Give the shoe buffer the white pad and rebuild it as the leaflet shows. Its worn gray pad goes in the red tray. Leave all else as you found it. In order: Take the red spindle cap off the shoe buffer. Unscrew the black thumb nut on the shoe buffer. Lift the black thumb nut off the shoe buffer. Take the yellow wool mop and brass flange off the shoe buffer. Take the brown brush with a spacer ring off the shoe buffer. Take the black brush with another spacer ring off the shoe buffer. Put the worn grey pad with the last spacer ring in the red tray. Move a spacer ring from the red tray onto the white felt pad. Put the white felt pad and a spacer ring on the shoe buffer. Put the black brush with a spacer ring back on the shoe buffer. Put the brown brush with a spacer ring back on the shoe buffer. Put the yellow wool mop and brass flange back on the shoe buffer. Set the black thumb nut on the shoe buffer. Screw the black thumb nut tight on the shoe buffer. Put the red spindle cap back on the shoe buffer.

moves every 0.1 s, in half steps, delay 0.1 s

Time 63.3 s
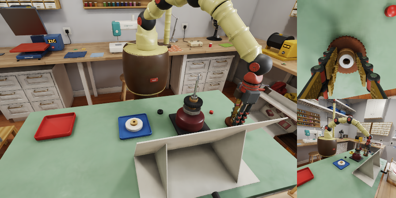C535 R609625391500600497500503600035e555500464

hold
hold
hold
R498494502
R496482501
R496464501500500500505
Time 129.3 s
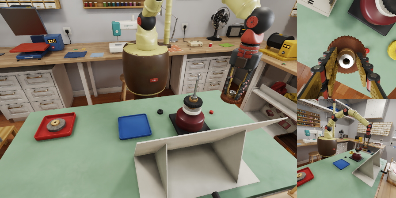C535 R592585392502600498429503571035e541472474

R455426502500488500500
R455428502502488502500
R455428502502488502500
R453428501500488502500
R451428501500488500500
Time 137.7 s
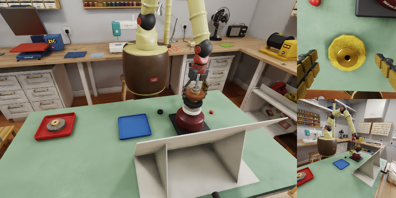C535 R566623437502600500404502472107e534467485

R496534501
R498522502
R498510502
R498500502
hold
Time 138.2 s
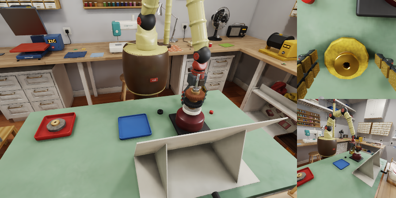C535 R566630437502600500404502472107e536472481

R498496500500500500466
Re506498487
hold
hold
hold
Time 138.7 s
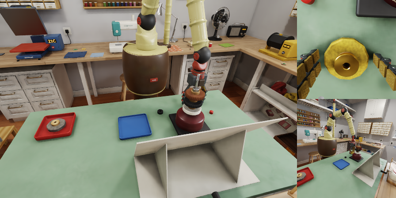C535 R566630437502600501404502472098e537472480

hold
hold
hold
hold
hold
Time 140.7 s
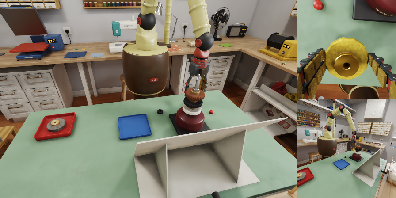C535 R565613435502600500405502469082e531462487

R488422463500484500500
R488422465500484500500
R488422467500484500500
R485424469500484500500
R486422465500482500500
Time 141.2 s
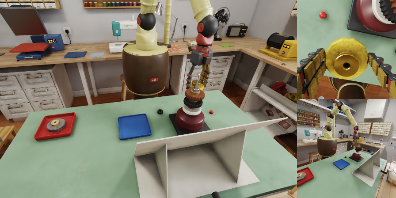C535 R562595427503600501410503456082e526455491

R488422465500482500500
R488422463500484500500
R488422465500484500500
R486422465500484500500
R486424465500484502500
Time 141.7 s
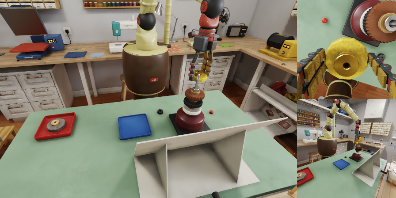C535 R559576418503600501418503443082e521450494

R488424465500484502500
R490424468500484500500
R488422465500484500500
R485422463500486500500
R480424456500482500500
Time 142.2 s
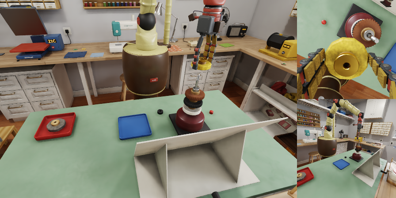C535 R556557408502600502427503432082e518447495

R478432451500478500500
R480458454500474500500
R481494458498474500500
R486534467498476500500
R489554473498482500500
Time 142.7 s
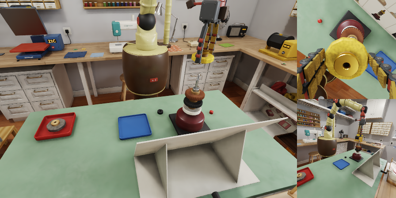C535 R552548397502600502442503418082e517448490

R491554484
R493538493498496500500
R494516499
R495502503
R498496502500500500500
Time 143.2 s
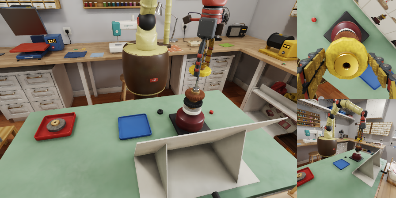C535 R550559393502600502448502415082e517452485

hold
hold
R498502502
R495504503
R495508503
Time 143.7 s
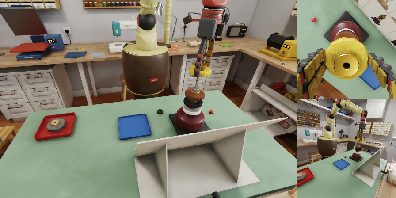C535 R550559393502600502448503415082e518453484

R496510501
R498512502
R498508502
R497502504
hold
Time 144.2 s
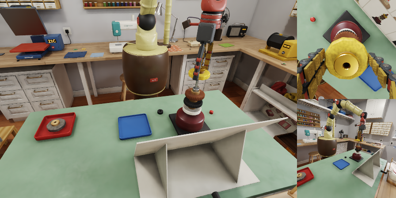C535 R550562394502600502448503415082e518453484

hold
hold
R498496502
R498502502
R498512502
R498520502
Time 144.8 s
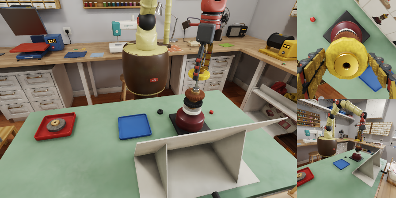C535 R550563394502600502448503415082e518453484

R498522502
R498518502
R497514504
R497506504
hold
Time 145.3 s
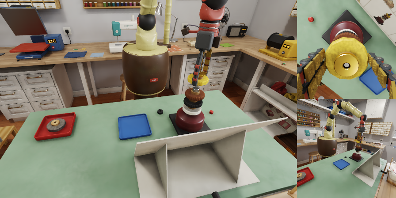C535 R550569394502600502448503415082e518455482

hold
R496506501
R496516499
R496528501
R498530502
R498528502
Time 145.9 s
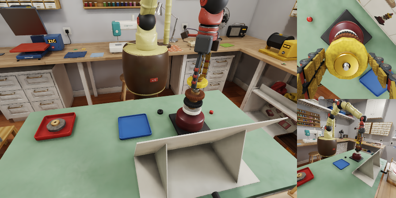C535 R550572394502600502448503415082e519457481

R498518502
R498506502
hold
hold
R498500502500500500524
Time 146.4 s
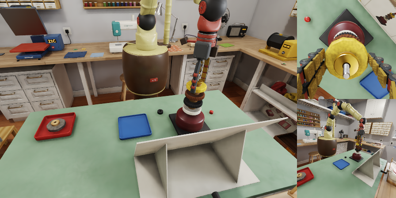C535 R550577394502600502448502415082e519458479

hold
hold
hold
hold
hold
hold
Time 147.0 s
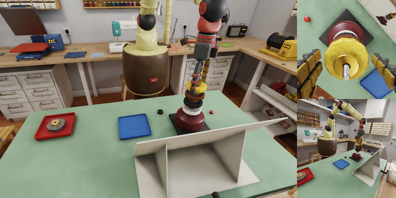C535 R550578394502600502448502415101e519458479

hold
R495490503
R491480504
R473470515
R448468531
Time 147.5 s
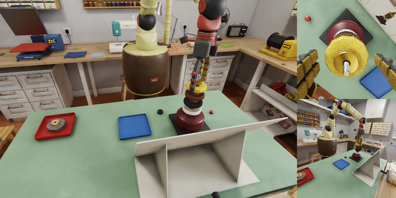C535 R549575394502600502448502415106e519457480

R422472547
R409476554
R413492553502494500460
R429514544502486500460
R449548533502480500460
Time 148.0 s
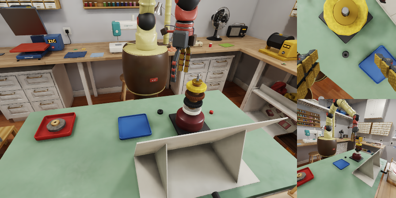C535 R530571406502600501450502413106e510449491

R461582525502480502500
R467604524500482502500
R471610523500484500500
R473606524498484500500
R474608522498482500460
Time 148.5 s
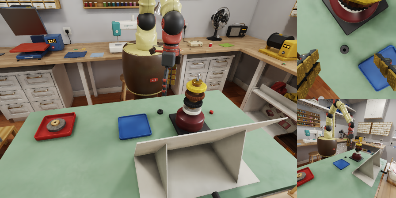C535 R521594411502600503465503406100e507453486

R474608522498482500460
R476606522500482500465
R481586517498486500500
R488560510
R493530505
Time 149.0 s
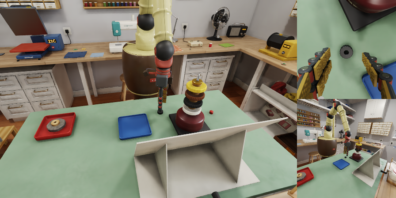C535 R515619415501600503479503402057e507465475

hold
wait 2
R500498502
hold
R502498502
R502498502
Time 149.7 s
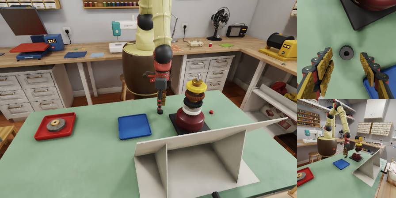C535 R515622416501600502479502402054e507468473

hold
hold
hold
R500504502
R500512500
R500522500
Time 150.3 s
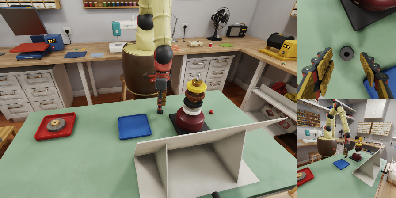C535 R515623416501600502479502402054e507468473

R500524498
R500522500
R500516502500498500500
R499508504
hold
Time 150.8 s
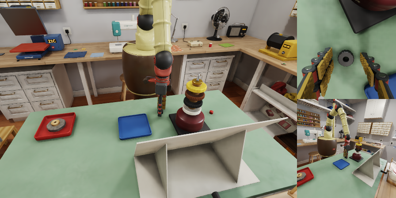C535 R515629415501600503479503402054e507472469

hold
R500496500500500500460
R500496500500500500460
R500496502500500500460
hold
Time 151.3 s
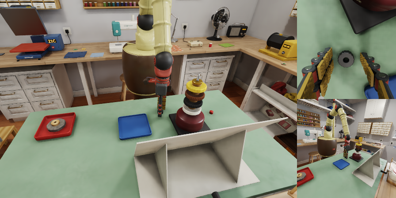C535 R516629415501600503479503402054e508473469

hold
R498498500500500500460
R498498500500500500460e504500489
R500498502500500500461e502502488
R500496502e503502492
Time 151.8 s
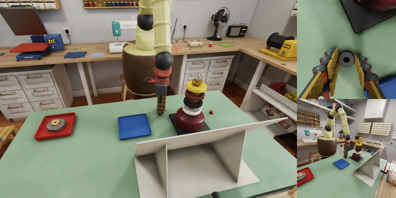C535 R515629415501600503479503402030e508473469

Re503506494
hold
hold
hold
R500488502
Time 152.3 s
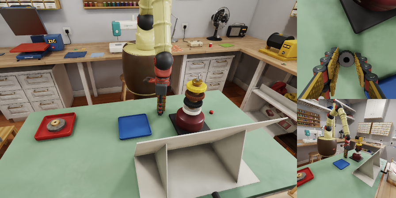C535 R515629415501600503479503402030e508472469

R499474504
R500452502
R498438502
R498442500
R498458502
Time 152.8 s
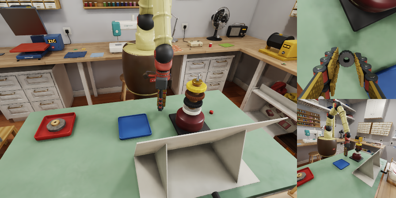C535 R515620415501600502479502402030e507467473

R500478502
hold
hold
hold
hold
hold
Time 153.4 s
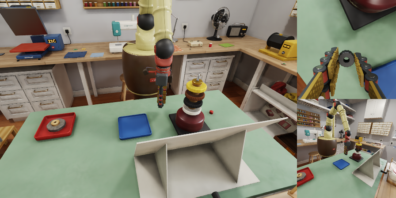C535 R515616415501600503479503402030e507464475

hold
R498494502
hold
hold
R500498502
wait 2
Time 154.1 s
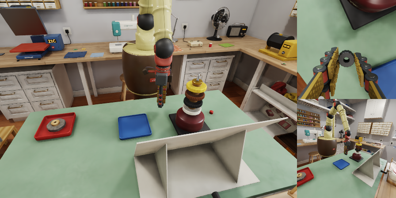C535 R515616415501600503479503402030e506464476

R504484501498496500500
R509466498498490500500
R516438493500478500500
R522416490502468500500
R527400485500460500500
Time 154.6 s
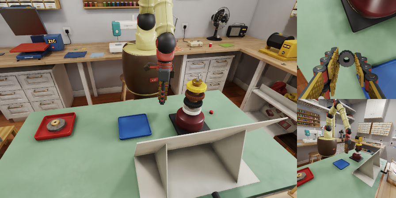C535 R517608414501600502490502401029e507461478

R530396483500458500500
R528396483502458500500
R528394481502458500500
R528394483500456500500
R528392483500456500500
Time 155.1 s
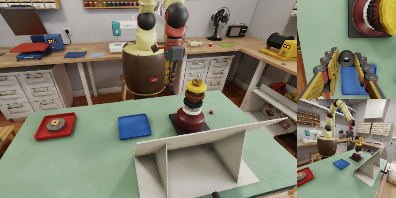C535 R524582409499600503526503403030e508451488

R528390481500456500500
R530390479502458498500
R534394480502460498500
R537398478500460500500
R541410475500456500500
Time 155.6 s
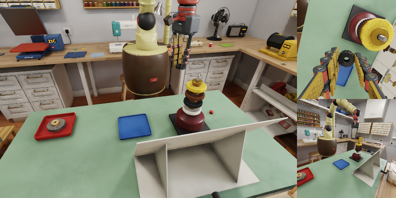C535 R532556403499600502559503419029e509445495

R546428472500450500500
R546470470500446500500
R544510470500448498500
R542548473500456498500
R537560476500466498500
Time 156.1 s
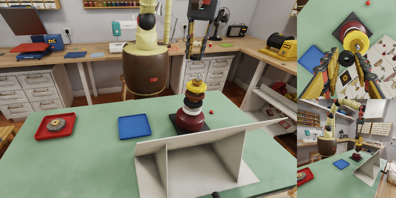C535 R544547395498600502588503452030e513446492

R525554486498478500500
R511536494498490500500
R502514500
hold
hold
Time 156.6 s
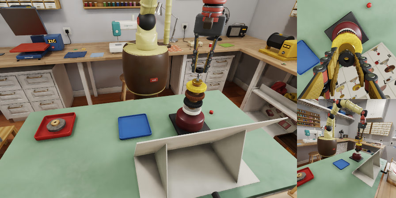C535 R549557392497600501593503464030e517452485

hold
hold
hold
hold
R496496501
hold
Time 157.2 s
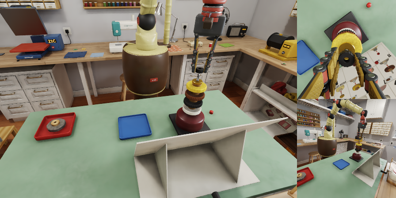C535 R549557392497600501593503464030e517452485

hold
hold
R498502502
R498508502
R497514504
R497514504
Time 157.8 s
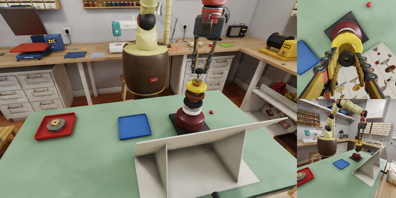C535 R549559392497600501593503464030e517452485

R497514504
R497510504
R497508504
hold
hold
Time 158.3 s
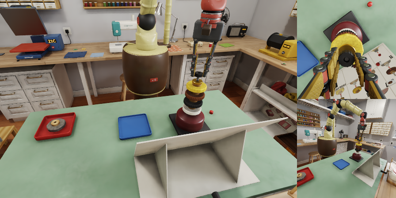C535 R549562392497600501593503464030e518453484

hold
R497506504
R497516504
R497522504
R497520504500508500500
R497510504500548498500
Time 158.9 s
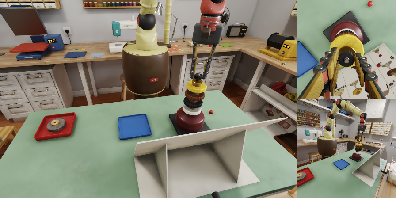C535 R549565392497600501593503464030e518454483

R497502504500594498500
R497502504500622500500
R497502504500630500500
R497502504500630498500
R495502503500630498500
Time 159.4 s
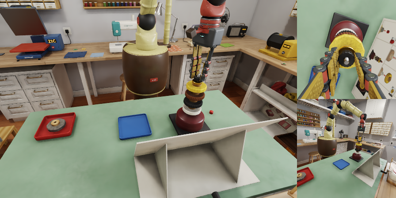C535 R549566393499600502543502410029e518454483

R495502503500630498500
R497502506500630498500
R497502506500630498500
R497502506500630500500
R497502506502630500500
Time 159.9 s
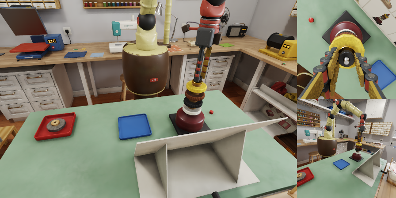C535 R550566394502600501438502421029e518454483

R499502506502630498500
R499502506500630498500
R499502506500630498500
R499502504502628498500
R499502504502628498500
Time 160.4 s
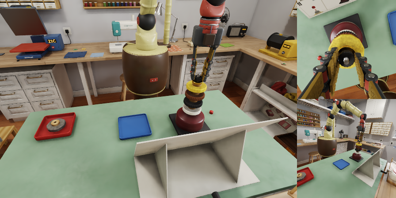C535 R552566393502600498402503521029e518454483

R499502504500630498500
R499502504500630498500
R499502504500630498500
R499502504500630498500
R499502504500630500500
